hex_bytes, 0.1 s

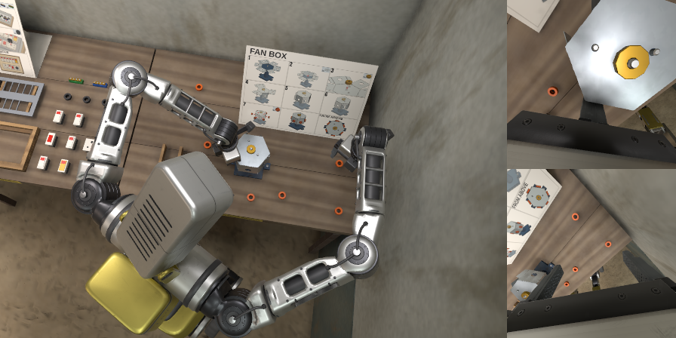R 323 1111 388, 0 100 0, 74 0 -68, 110. L -32 1259 475, 5 100 3, 36 1 -93, 0. Base. Camera 1353, 4 95 32, 100 -4 0

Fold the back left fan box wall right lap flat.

8007F48038008008000007F27F8804800800800FFF800800800
